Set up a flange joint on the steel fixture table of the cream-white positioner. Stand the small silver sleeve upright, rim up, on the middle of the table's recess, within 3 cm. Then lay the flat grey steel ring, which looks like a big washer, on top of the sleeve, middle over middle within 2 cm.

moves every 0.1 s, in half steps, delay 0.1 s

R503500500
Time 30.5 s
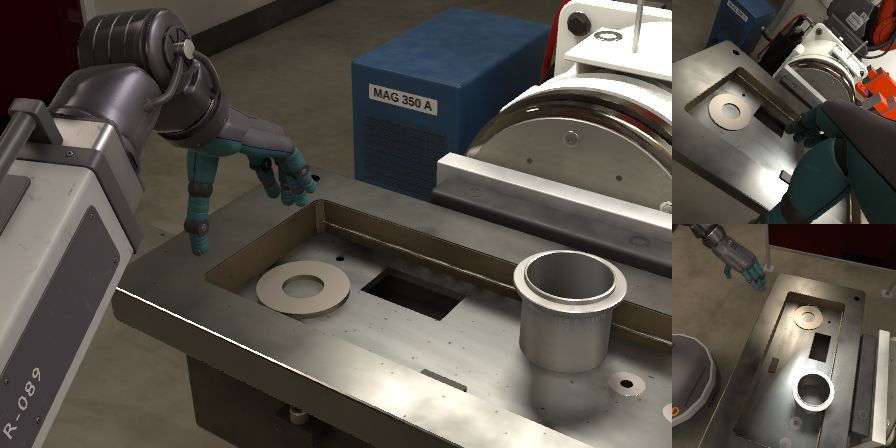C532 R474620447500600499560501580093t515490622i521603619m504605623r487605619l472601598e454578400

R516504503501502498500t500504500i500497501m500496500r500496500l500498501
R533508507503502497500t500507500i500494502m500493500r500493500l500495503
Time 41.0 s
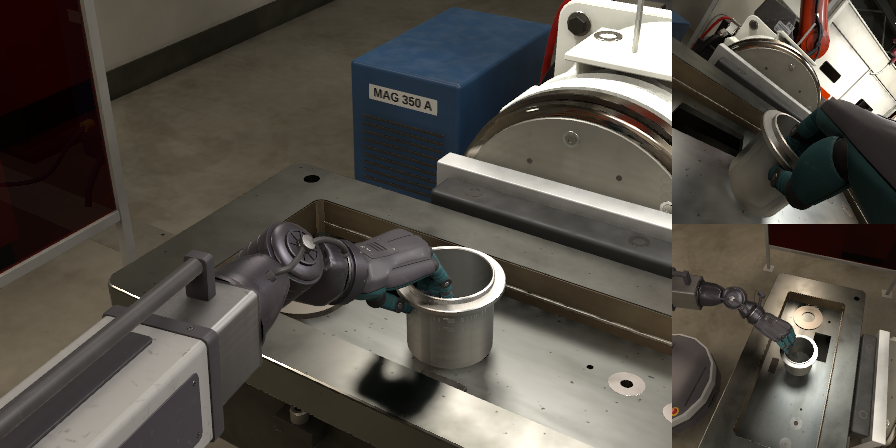C532 R516661468532591527570458557002t516540621i521562622m505552622r488555619l474569607e473624412

hold
Ri500488496l498498500
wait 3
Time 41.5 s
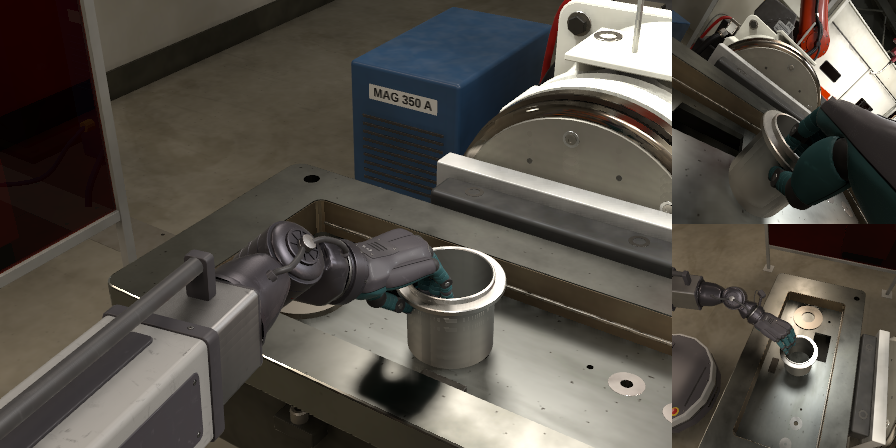C532 R517661468532591527570458557001t516540621i521561622m505552622r488554619l473569607e473624412

Rt500526486i500490498
R501498498500500500500t498513494i500495499m500497499r500498499l499499500
Rt499500500i500499500m500501500r500501500l500501500
Rt500499500i500499499
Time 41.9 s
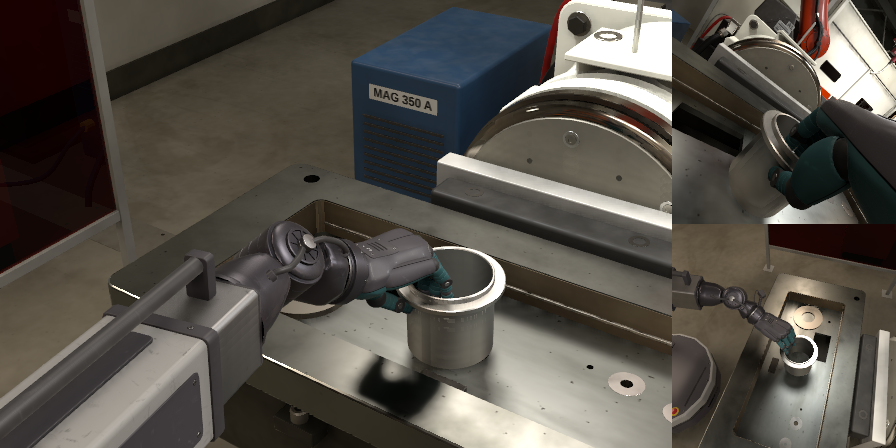C532 R516661468532591527570459558002t516540621i522563622m505552622r488555619l473569607e473624412

Ri500500499r500501500
R501500498t500501499m500501500r500501500l499500500
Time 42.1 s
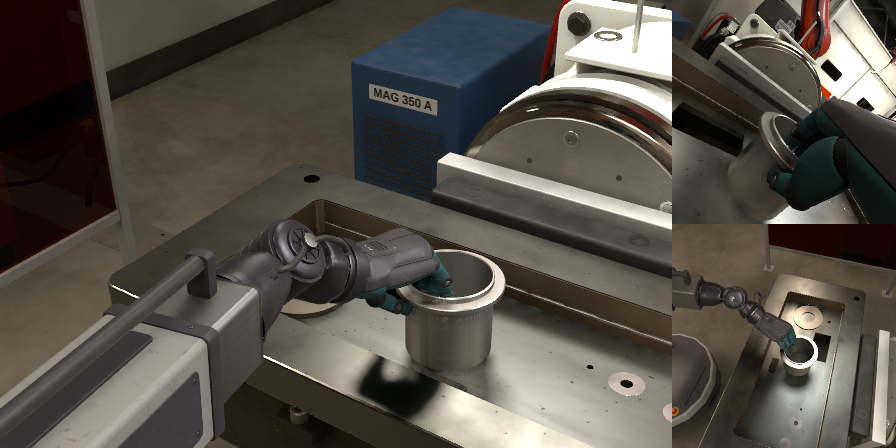C532 R516661468532591526570459558006t517538622i522563622m505553622r488556619l474571607e473624413

Rt499500499i500501500m500502500r500502500l499501500
Rt499495499i500506500m500506500r500506500l499505500
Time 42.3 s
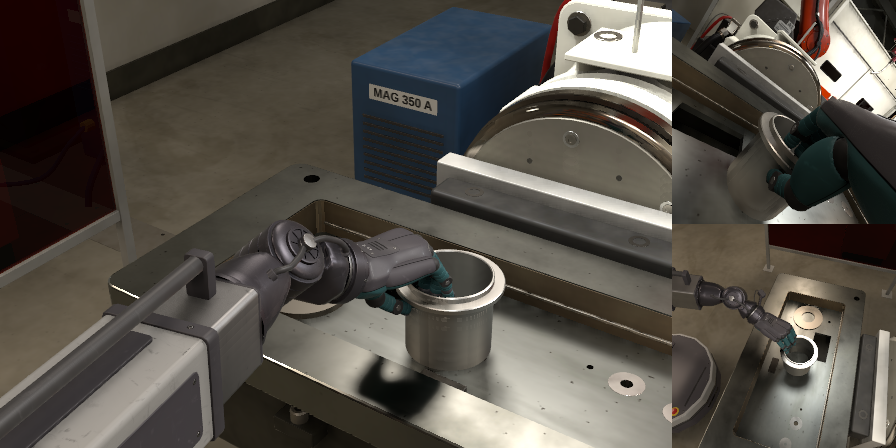C532 R516661467532591527570458558006t517537621i522563622m505553622r488556619l474571607e473624412

Rt499488500i500513501m500514501r500511500
Rt499485501i499517501m500514501r500509500l499509499
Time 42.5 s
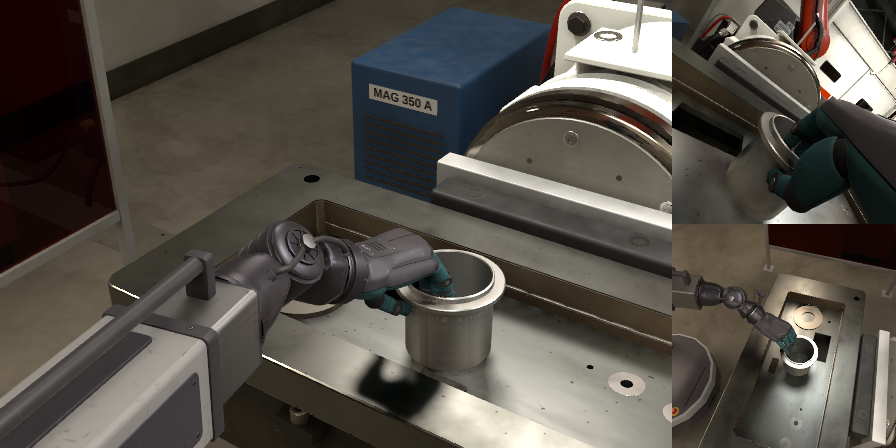C532 R516661467532591527570458558009t516536621i522565622m505555622r488558619l473573607e473624412

Rt499487501i499515501m500513500r500513500l500509498
Rt499489501i499511500m500513500r500512501l500510498
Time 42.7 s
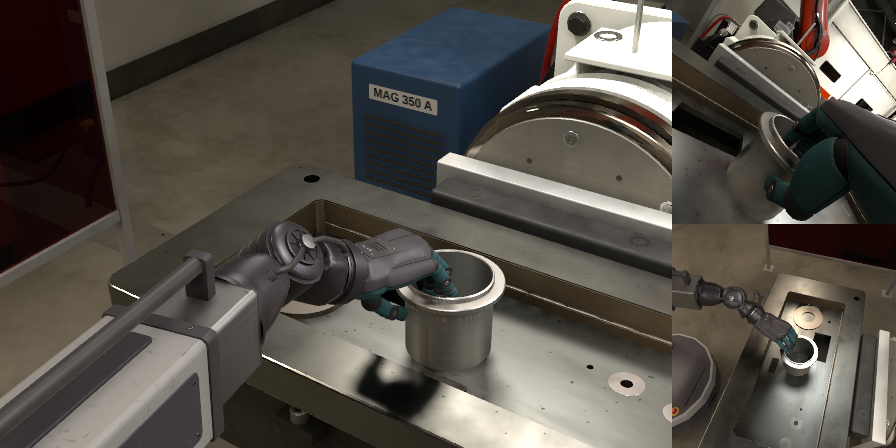C532 R516661467532591527570458557029t516527621i522576623m505566623r488566619l473577607e473624412

Ri500506500r500511500l500505499
Rt500496500i500502500r500506500l500501500
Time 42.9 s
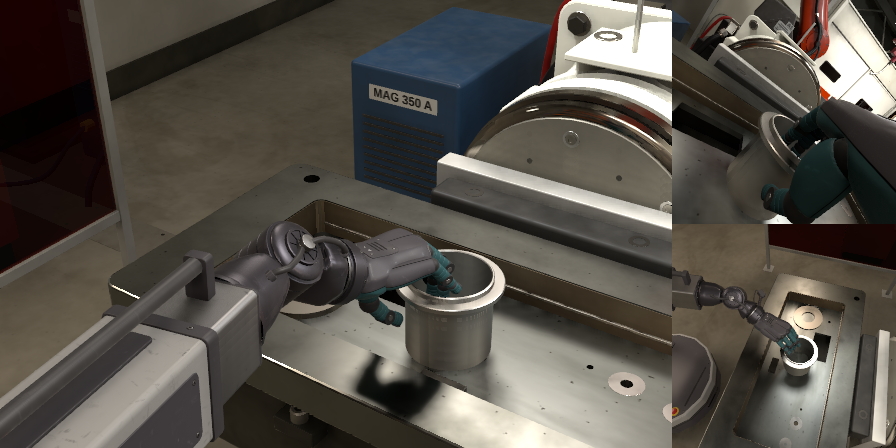C532 R516661467533591527570458557047t515519622i521585623m505575623r488576619l473585605e473624412

Ri500499500m499502500
R500496497i500498500l500498501
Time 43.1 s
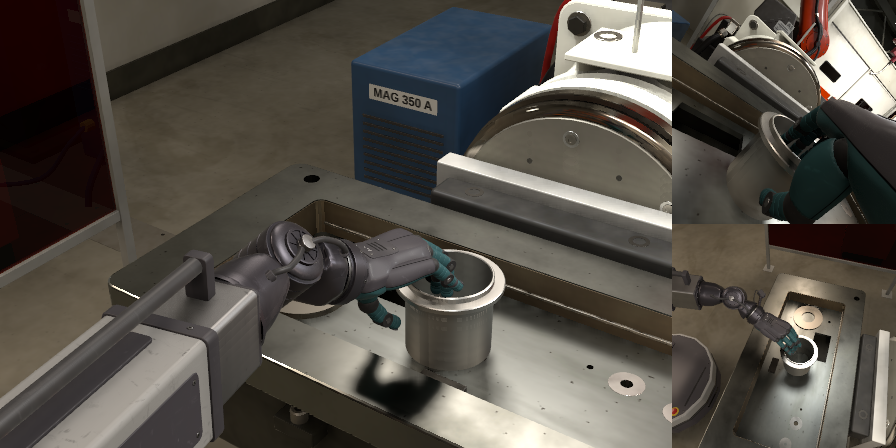C532 R516661467533591527570458557051t515517622i521587623m505578623r488579619l473586605e473624412

R495490493i500498500l500498501
R495472493i500498500l500497501
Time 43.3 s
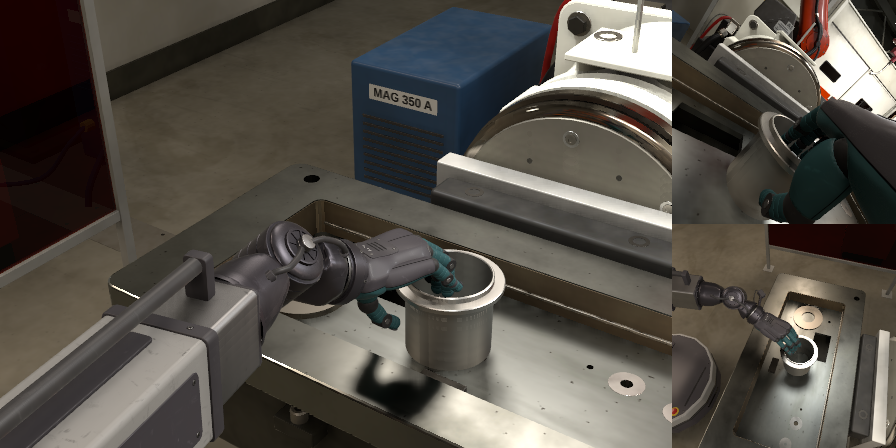C532 R516660467532591527570458557051t515516622i521585623m504579623r488579619l473584606e473623412

R498450496i500497500
R499436502i500497500
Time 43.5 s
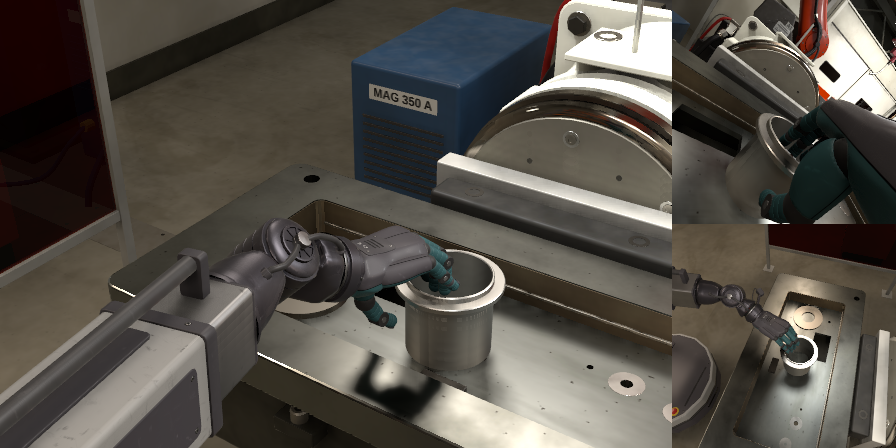C532 R515658466532591527570458557051t515516622i521584623m504579623r488579619l473583606e472622411

R498434506i500497500l500499500
R490446518500502500500i500497500
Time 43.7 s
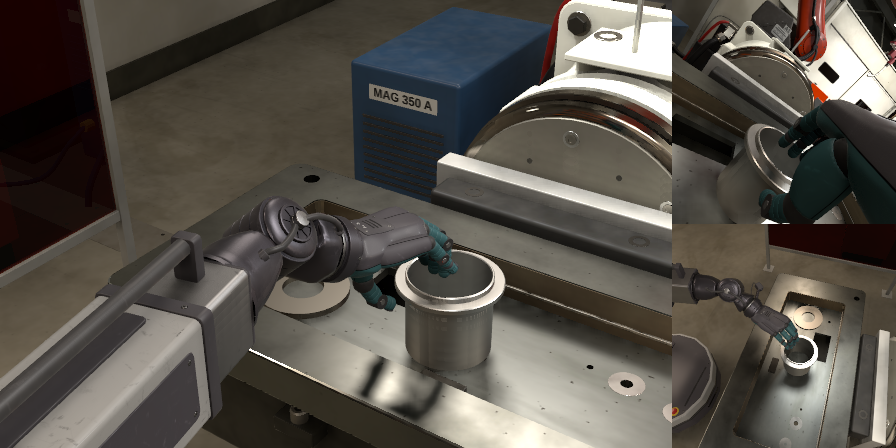C532 R515650467532591527570458557049t515516622i521582623m504579623r488579619l473582606e472614412

R479466535500508500500
R465486559499516502500
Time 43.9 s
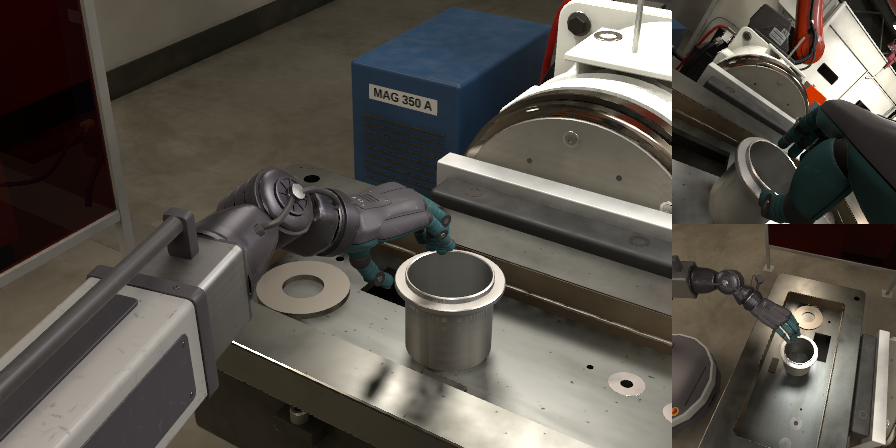C532 R514645469533591526571458557048t515516622i521580623m504579623r488579619l473581606e470610415

R450502580499522504500
R442512592499526504500
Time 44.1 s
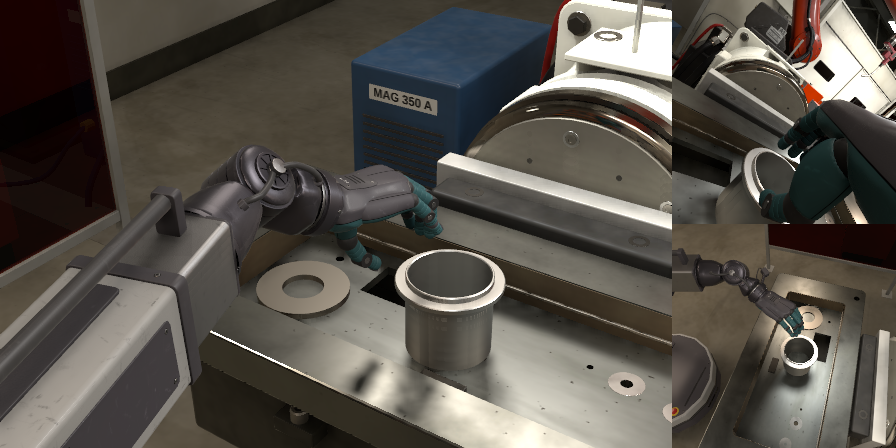C532 R511644473533591524574459553048t515516622i521579623m504579623r488579619l473581606e467610420

R440518596499528502500
R445530587499526502500
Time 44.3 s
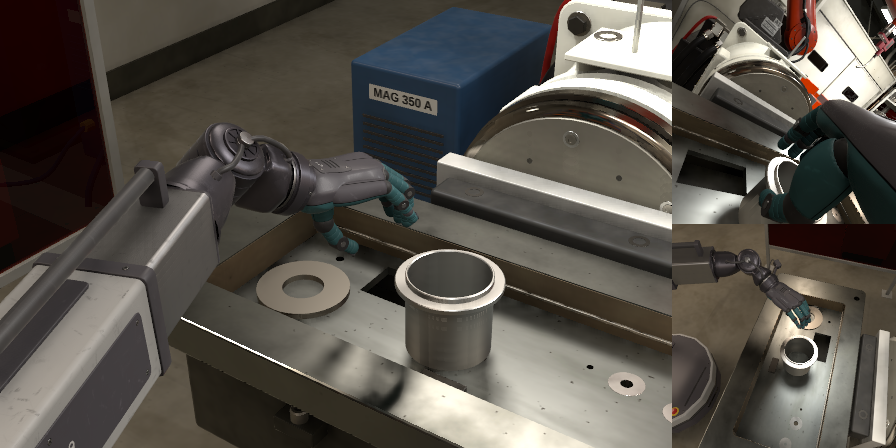C532 R504645483534592521579460546048t515516622i521579623m504579623r488579619l473581606e461610432

R451546576497524503500
R462560559499522504500
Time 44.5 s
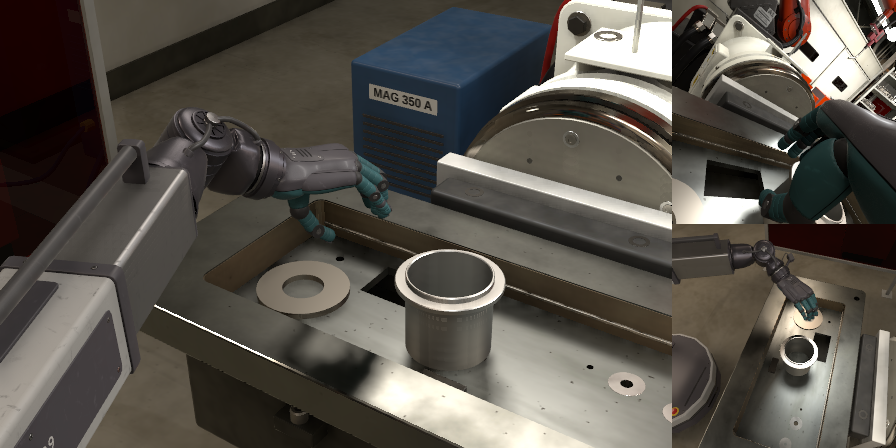C532 R498648492536592517583460538048t515516622i521579623m504579623r488580619l473581606e454612445

R472572547499522504500
R482570532499520502500
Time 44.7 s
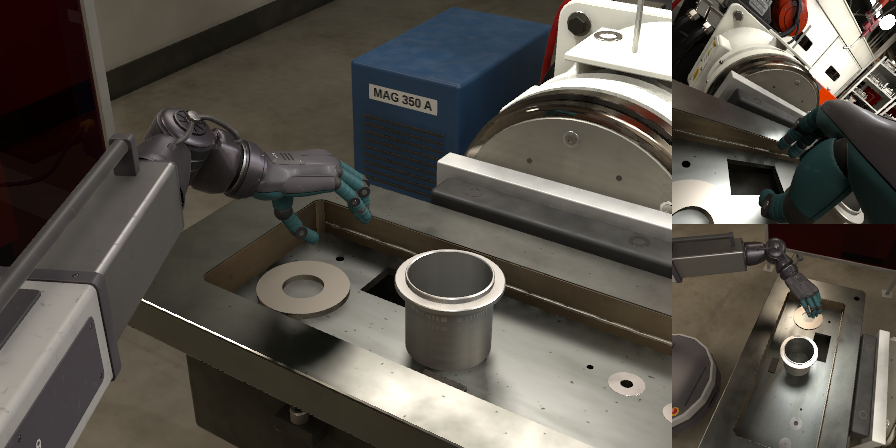C532 R494654498536592513587461532048t515516622i521579623m504579623r488580619l473581606e450617454

R489558520499514502500
R495536509499508502500
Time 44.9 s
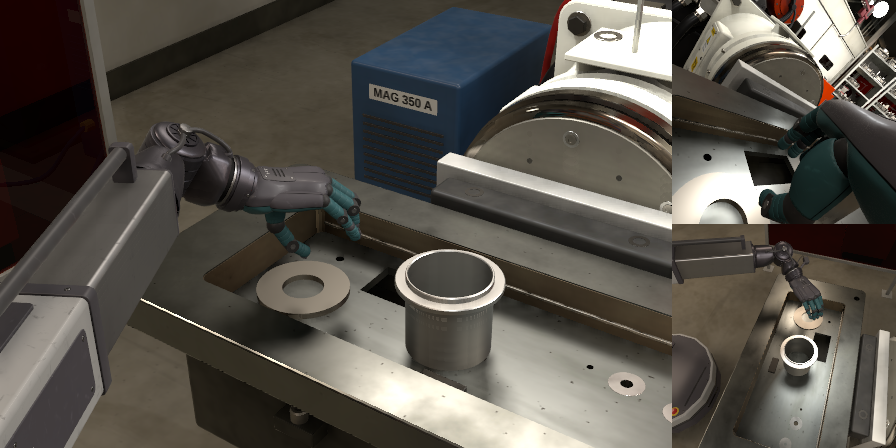C532 R491663502537592510589462524048t515516622i521579623m504579623r488579619l473581606e446625463

hold
hold
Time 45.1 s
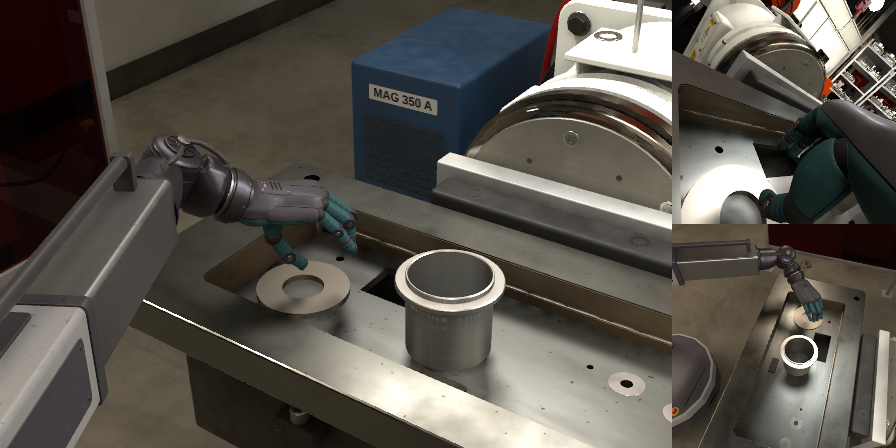C532 R491666503537593509590462522048t515516622i521579623m504579623r488580619l473581606e446627464

R503500500
R506514499
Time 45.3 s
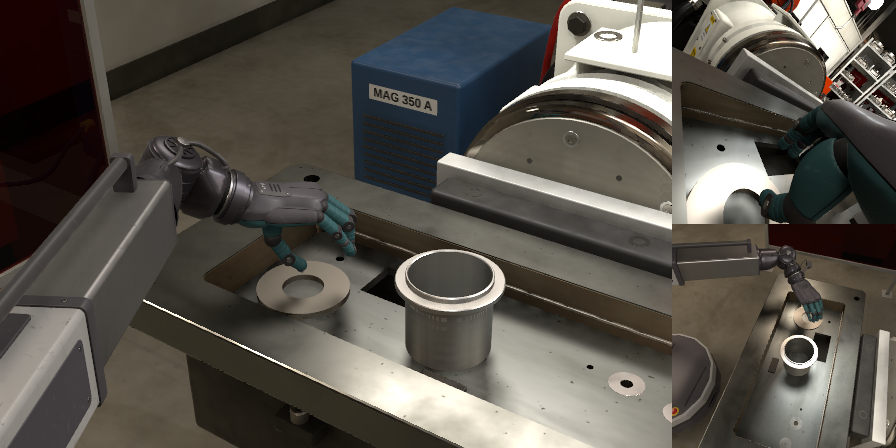C532 R491666503537593509590462522048t515516622i521579623m504579623r488580619l473581606e446627464

R507530498
R510538498
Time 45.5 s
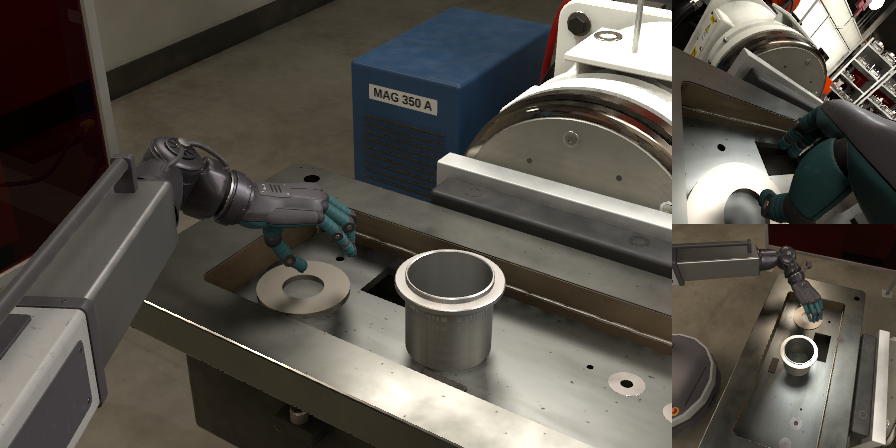C532 R491668503536593509590463522048t515516622i521579623m504579623r488580619l473581606e446629464

R517534498
R533522498
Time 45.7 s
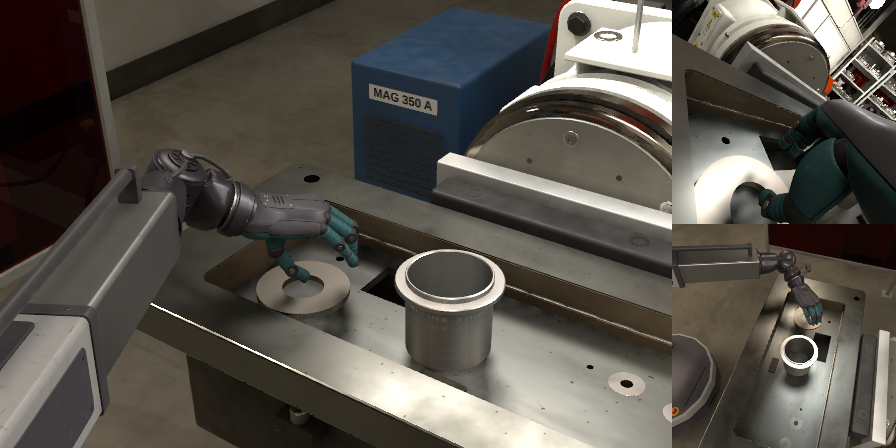C532 R492672503537593509590462522048t515516622i521579623m504579623r488579619l473581606e447633464

R548508498
R558502498
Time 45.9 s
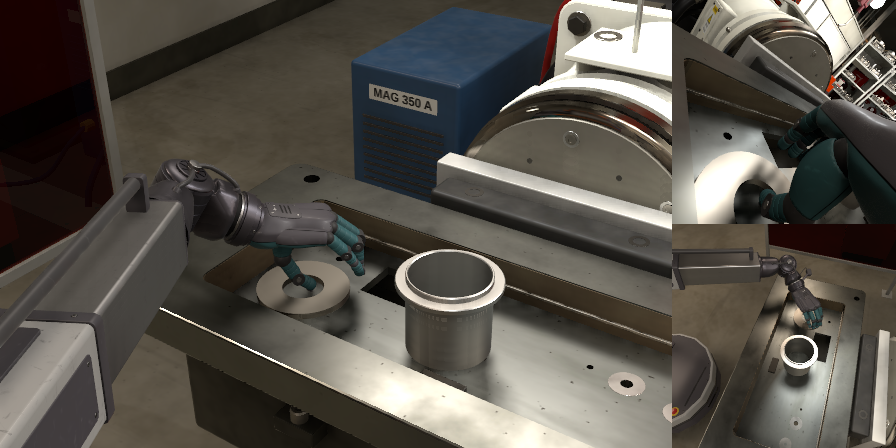C532 R496674503537593509590462522048t515516622i521579623m504579623r488580619l473581606e451633464

R561502498
R564502498
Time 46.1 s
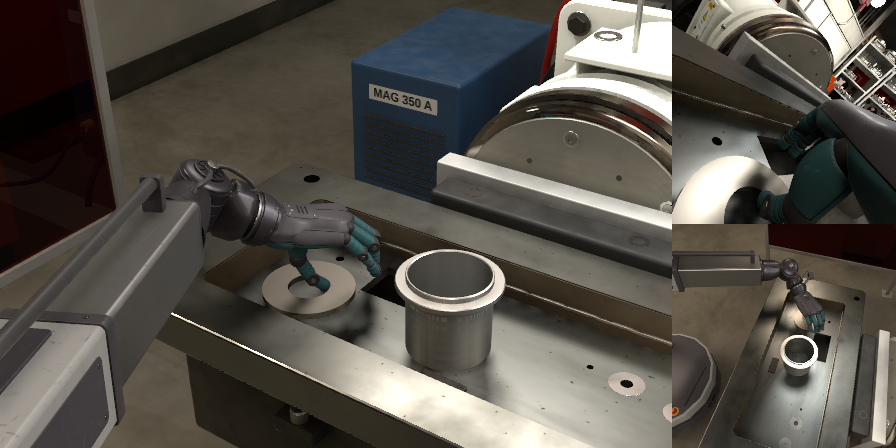C532 R500674503536593509590463522050t516514622i521579623m504579623r488580619l473581606e454633464

R564502498t499502500
R564502498
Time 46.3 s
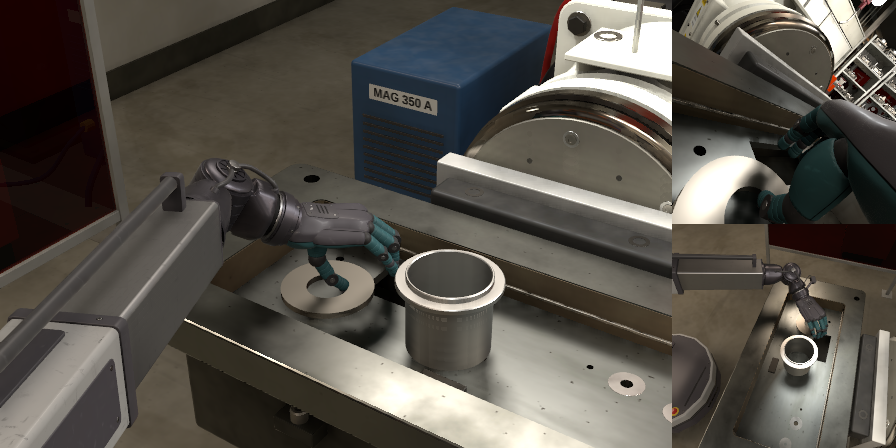C532 R506674503536593509590463522050t516514622i521579623m504579623r488580619l473581606e459633464

R559502497t499503500
R547506500501500498500
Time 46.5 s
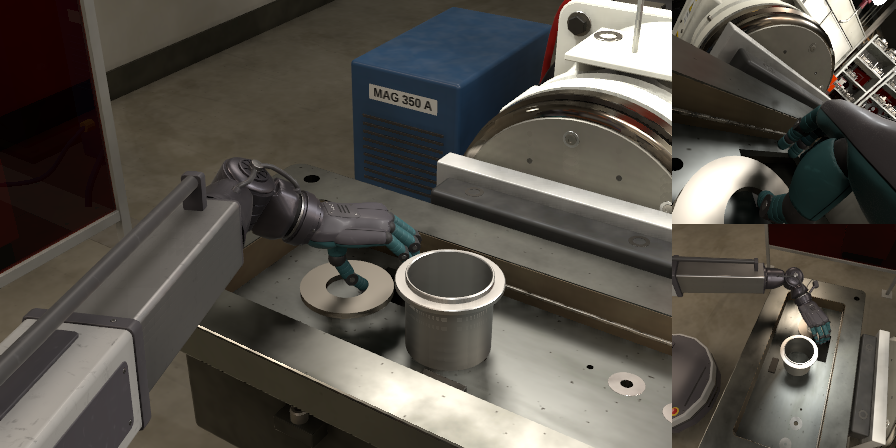C532 R514674502536593508590463522050t516514622i521579623m504579623r488580619l473581606e467633464

R530510501
R515518504t499504500
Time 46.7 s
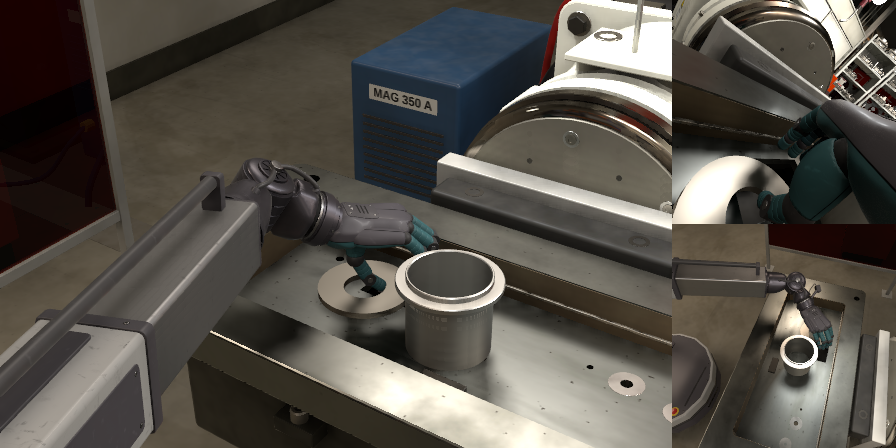C532 R517674502536593509590463522050t515514622i521579623m504579623r488580619l473581606e469634464

R503522505t499504500
R499524507
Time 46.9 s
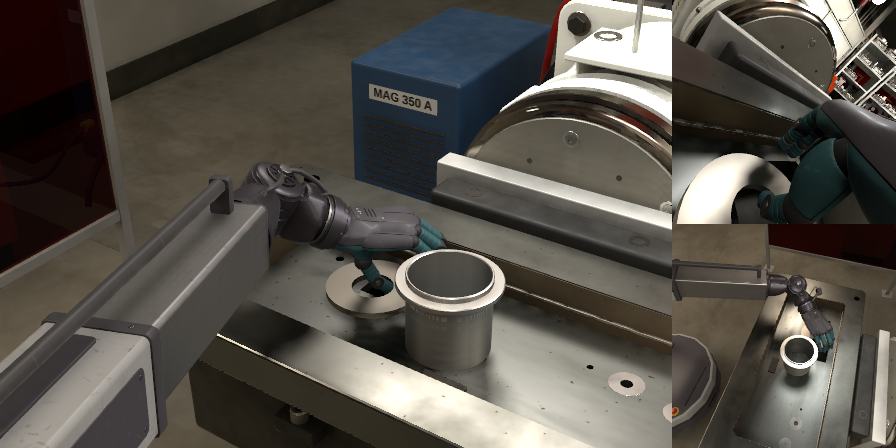C532 R519676503536593509590463522049t515515622i521579623m504579623r488580619l473581606e470635465

R498522509
R499514504t500499500
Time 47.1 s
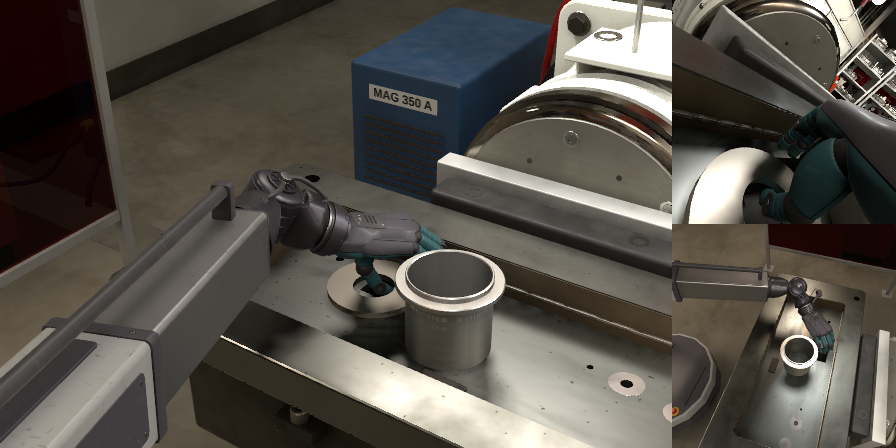C532 R519679503536593509590463522047t514518622i521579623m504579623r488580619l473581606e470638465

hold
Rt501498500
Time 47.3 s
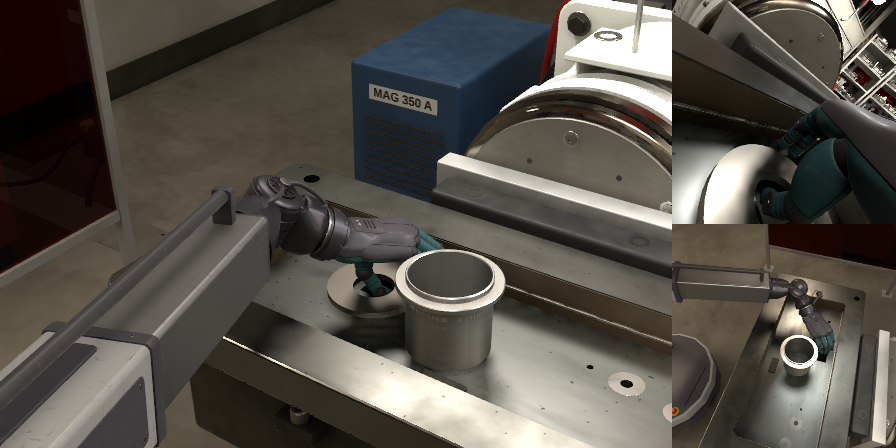C532 R518680504537593509590462522046t514518622i521579623m504579623r488580619l473581606e470639466

hold
hold
hold
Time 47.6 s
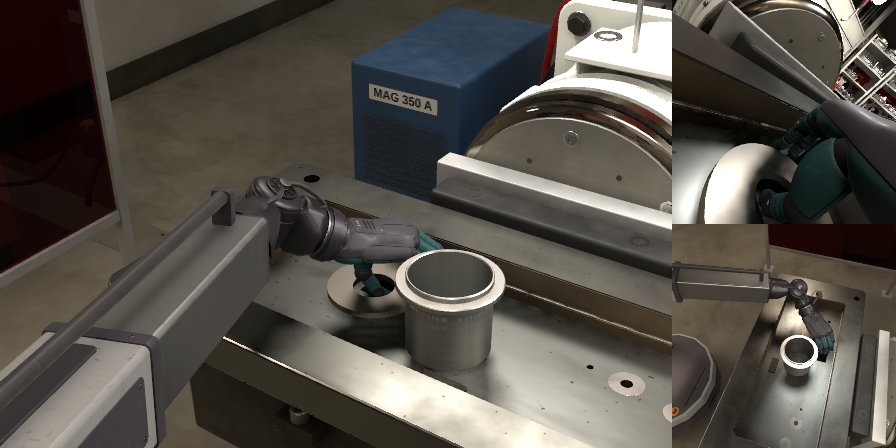C532 R518680504537593509590462522048t515516622i521579623m504579623r488580619l473581606e470639466

Rt500503500i500497500m500496500r500497500l499502500
Rt500505500i500495500m500495500r500495500l499500500
Rt500504500
Rt500504500i500495500m500494500r500495500l500498501
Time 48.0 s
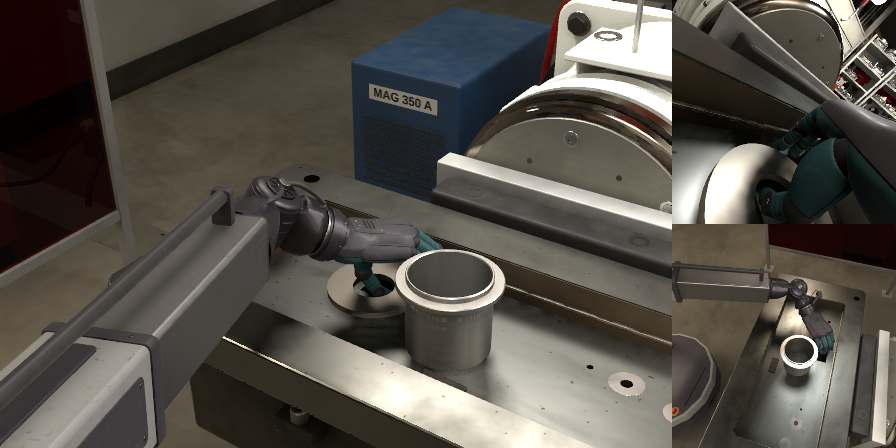C532 R518680504537593509590462522042t515519622i521576623m504577623r488576619l472582606e470639466

Rt500504500i500495500r500495500l501500500
Ri500494500m500494500r500495500l500499500
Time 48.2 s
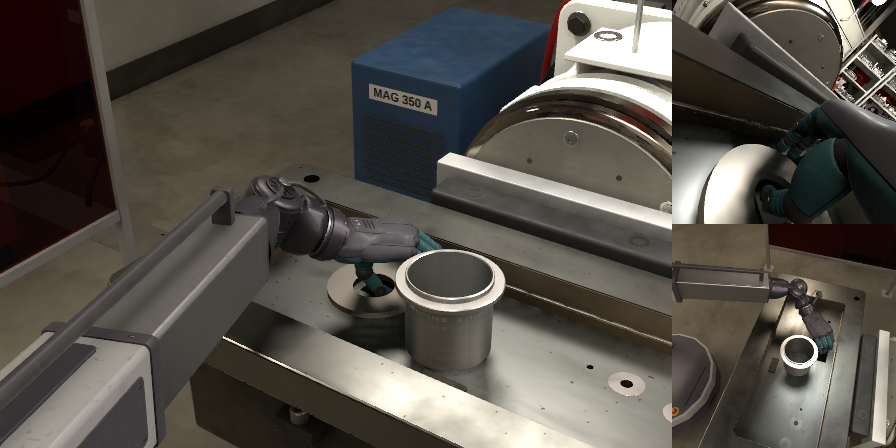C532 R518680504537593509590462522040t515521622i521575623m504577623r488574619l472581606e470639466

Rt500504500i500494500m500493499r500495500l500496501
Rt500504500i500493500m501493499r500496500l500497501
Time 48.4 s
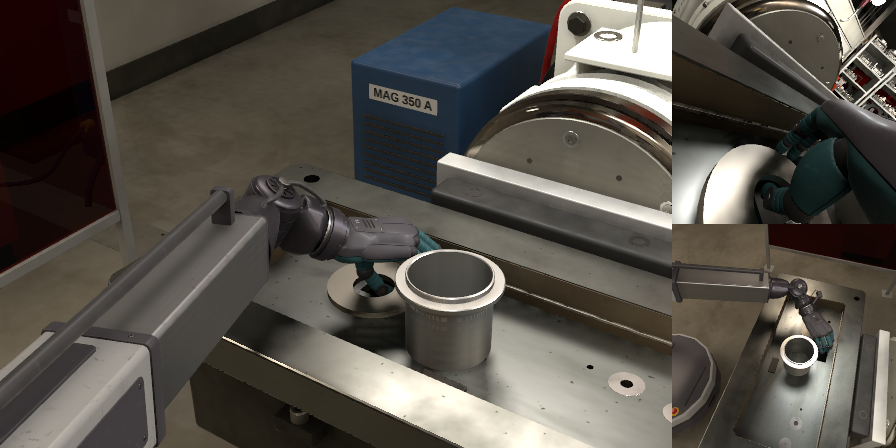C532 R518680504537593509590462522036t515523622i521572623m503576624r488571619l473581607e470639466

Rt500504500i500492500m501492499r500496500
Rt500499500i500491499r500496500l500497501
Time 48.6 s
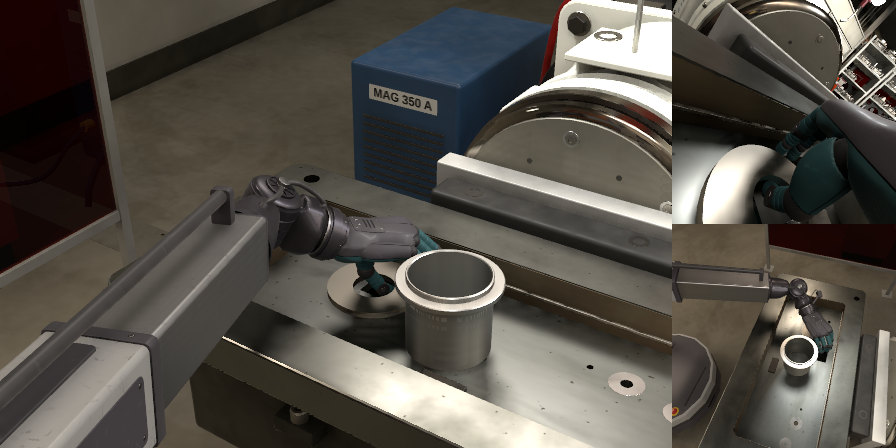C532 R518680504537592509590462522033t515525622i521570623m504574624r488568619l472578607e469639466

Ri500490498m500493499r500496500l500495501
Rm500493499r500496500l500495501
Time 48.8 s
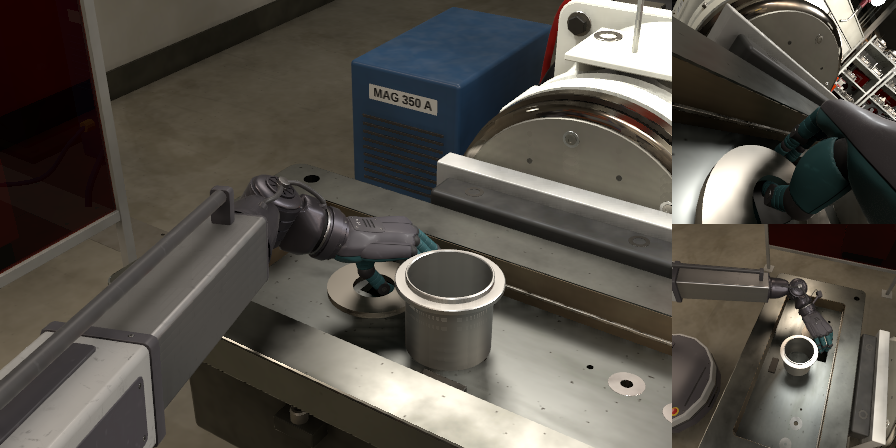C532 R518680504537592509590462522030t515524623i521567623m504572624r488565619l473577607e469639466

Rm500494500r500496500l500495500
Ri500493499m500495500r500496500
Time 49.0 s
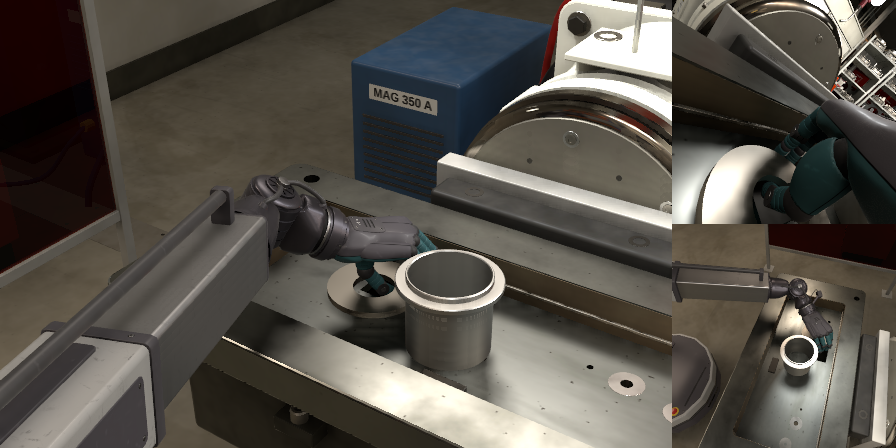C532 R518680504537592509590462522028t515523622i521567623m504566623r488562619l473573608e469639466

Ri500494499m500495500r500495500l500497500
R500506500m500500499r500495500l500495500
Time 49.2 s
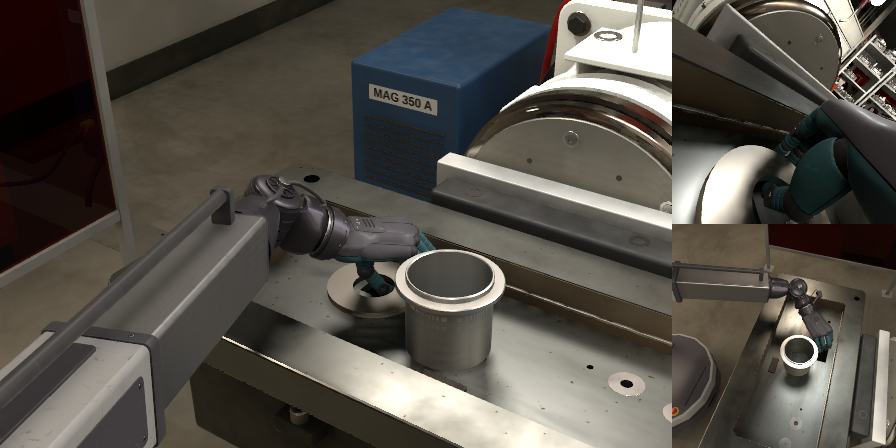C532 R518680504537592509590462521027t515523622i521567623m504564623r488560619l473570608e470639466

Ri500493499r500501500l500494500
Rr500501500
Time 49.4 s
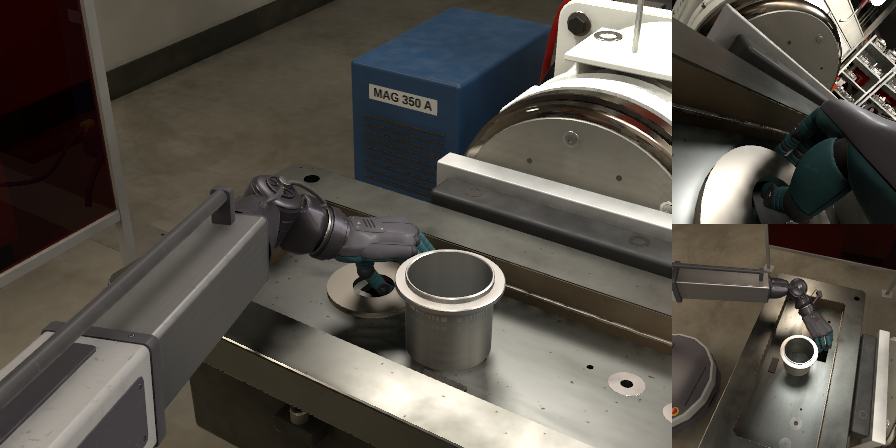C532 R518680504537592509590462522027t515523622i521567623m504564623r487559620l473567608e470639466

Rl500495500
Ri500492498l500496500
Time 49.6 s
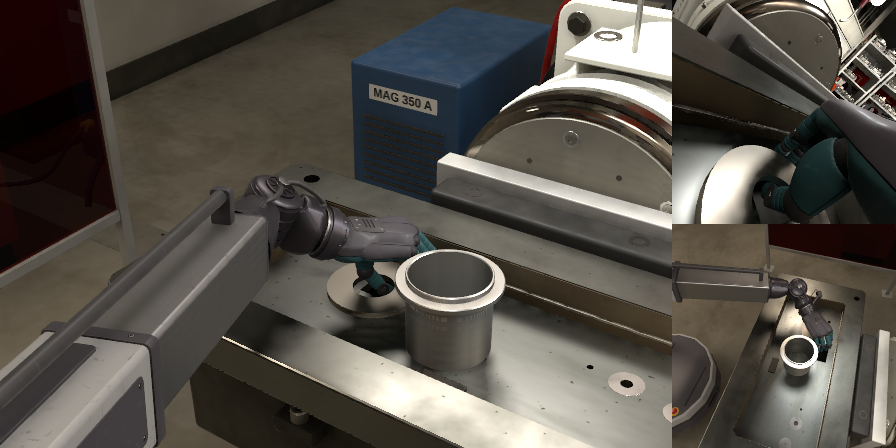C532 R518680504537592509590462521027t515523622i521566623m504565623r487560620l473564608e469639466

Rm500501500l500495500
Ri500492499l500495500
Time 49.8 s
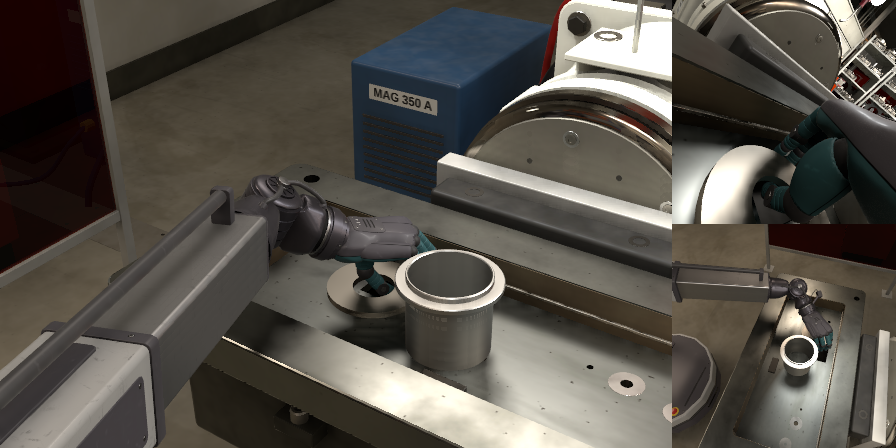C532 R518680504537592509590462521028t515523622i521567623m504565623r487560620l473561608e469639466

Ri500494499l500495499
Rl500494499
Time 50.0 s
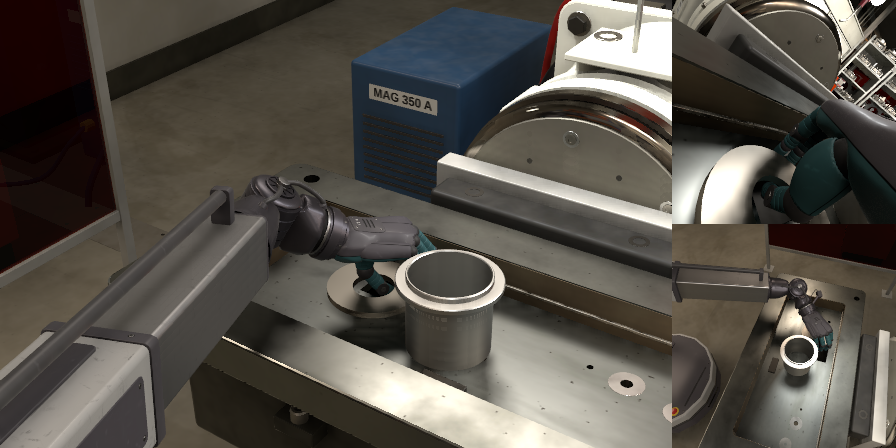C532 R518680504537592509590462521028t515523622i522566623m504566623r487560620l473558608e469639466

Ri499492498
Rl500499500
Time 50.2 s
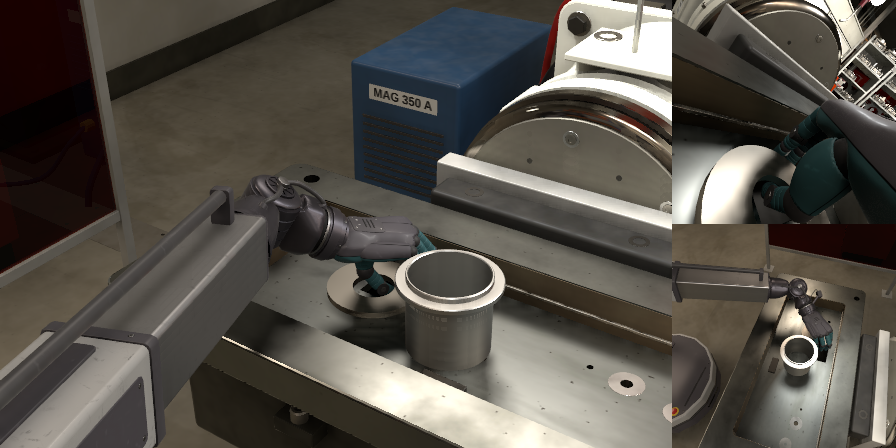C532 R518680504537592509590462521028t515523622i522566623m504566623r487560620l473555607e469639466

Ri500492499
Ri500494499l499500500
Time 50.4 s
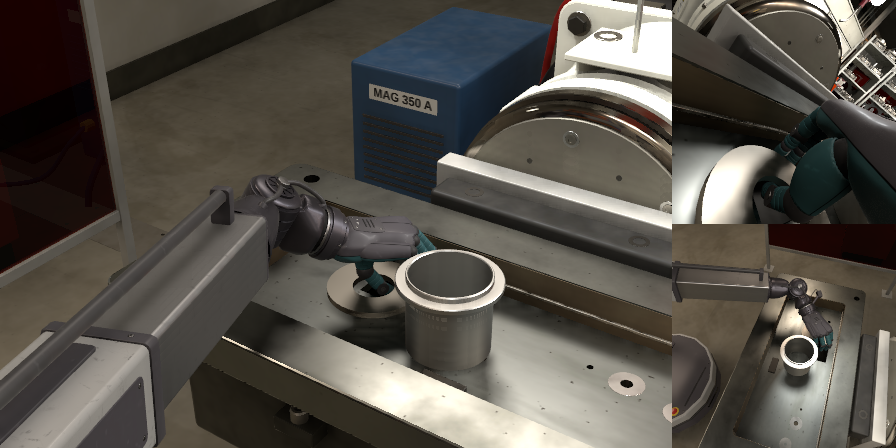C532 R518680504537592509590462521028t515523622i521566623m504566623r487560620l473554607e469639466

Rl500499500
Ri500492498
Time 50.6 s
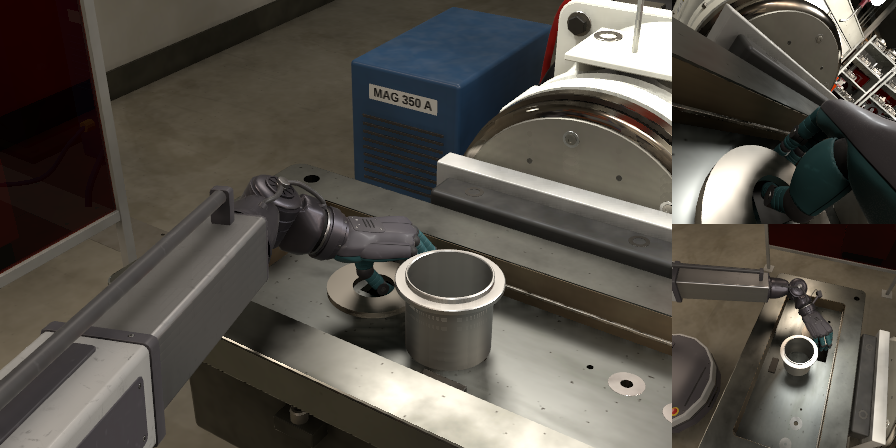C532 R518680504537592509590462521028t515523622i521566623m504566623r487560620l472554607e469639466

hold
Ri500493499
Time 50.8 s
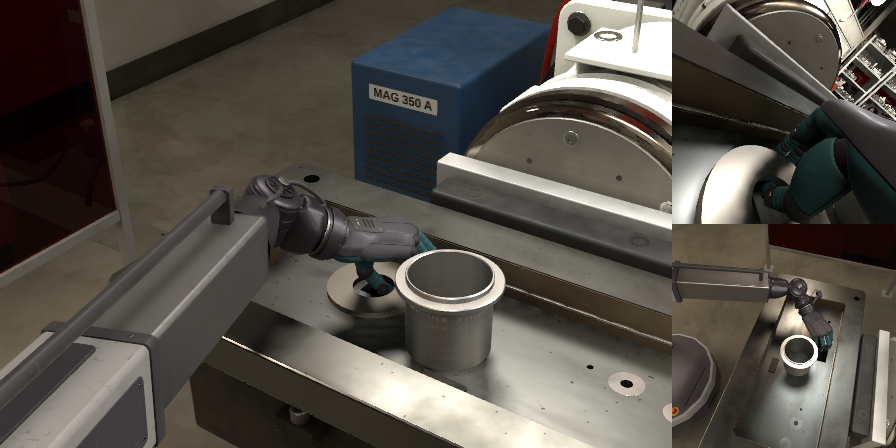C532 R518680504537592509590462521028t515523622i522566623m504566623r487560620l473554607e469639466

Ri499494499
hold
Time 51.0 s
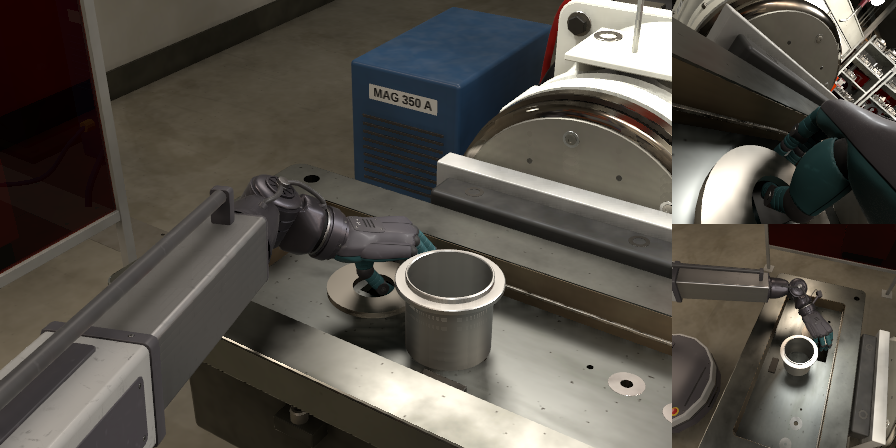C532 R518680504537592509590462521028t515523622i522566623m504566623r487560620l473553607e469639466

Ri500492499
Rt501515496i500491498m500497499r500498499l500508501
Rt502527491i499485496m500494498r500497499
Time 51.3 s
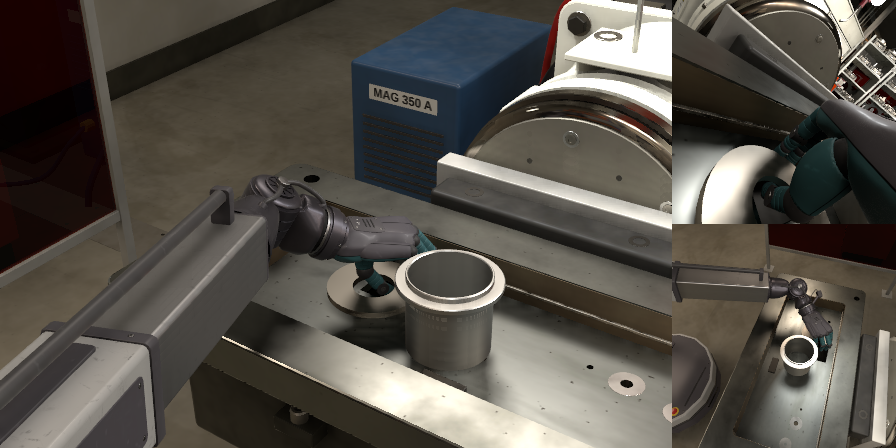C532 R518680504537592509590462521026t515525622i522566623m504565622r487560620l473555607e469639466

Rt504535485i499478494m500491497r501496498
Rt503531486i499477493r501494498
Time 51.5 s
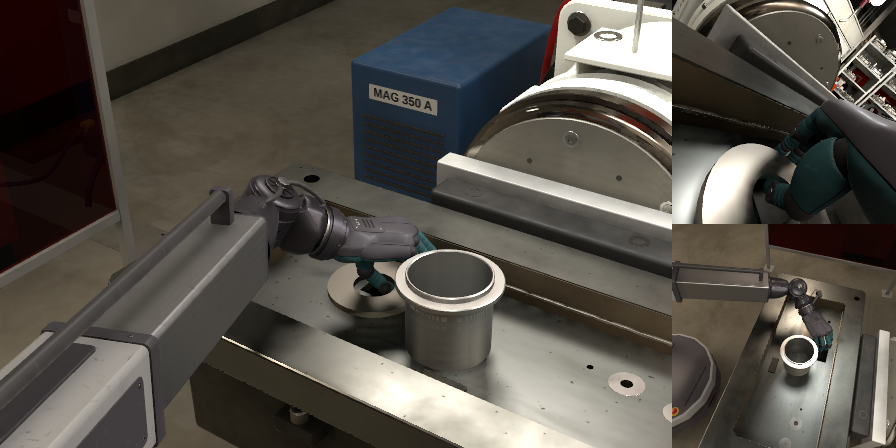C532 R518680504537592509590462522022t516528621i521566623m504565622r487560620l473560608e469639466

Rt503529487i499476492m501490496r501494498
R502498501t502528488i498478494l500499500
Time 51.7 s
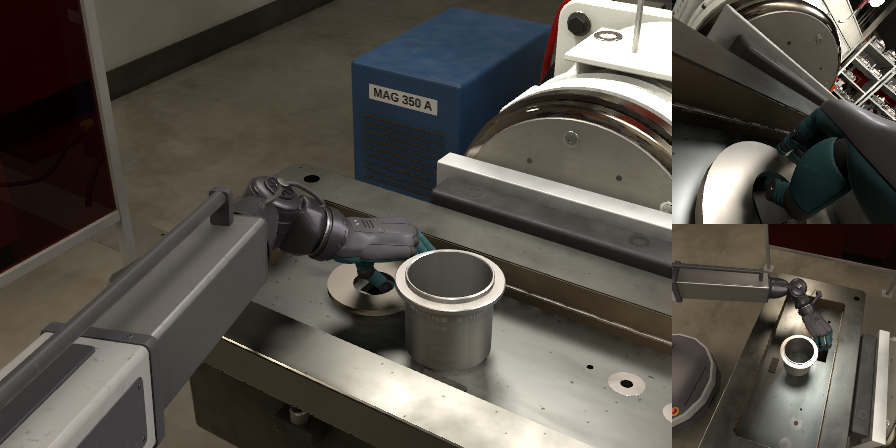C532 R518680504538592509590461521021t517530621i522566623m504565622r488559619l473561608e469639466

R502486501
R502472501t501528488i499475493
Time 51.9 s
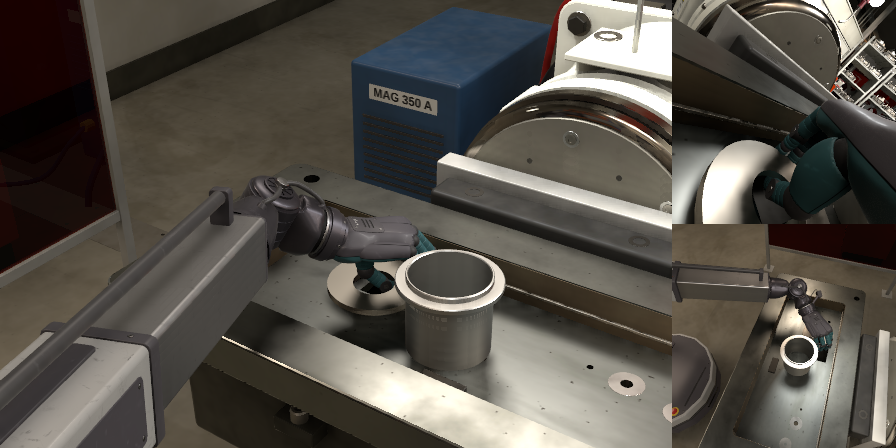C532 R518679504537592509590462522021t517529621i520565623m505564622r488558619l473560608e469638466

R501464498
R501468498t501531487i499478493m500492497
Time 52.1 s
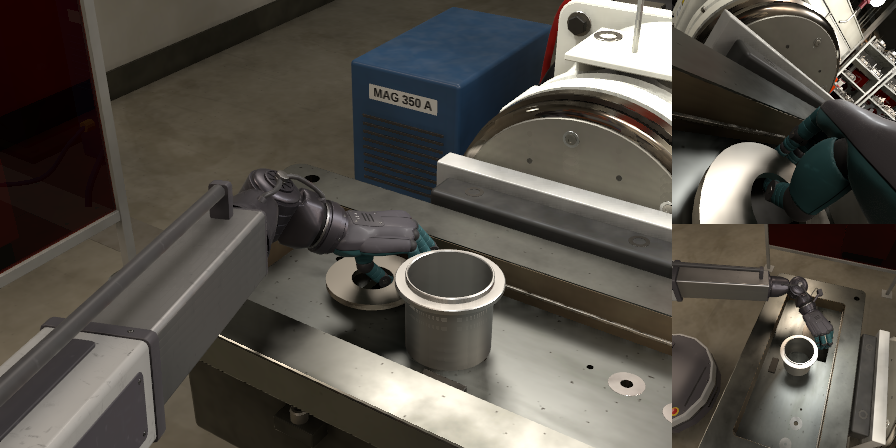C532 R518676504537592509590462522021t516527621i523563623m505563622r488558619l473560608e469636466

R501478498t503533486i497481494m500493498
hold
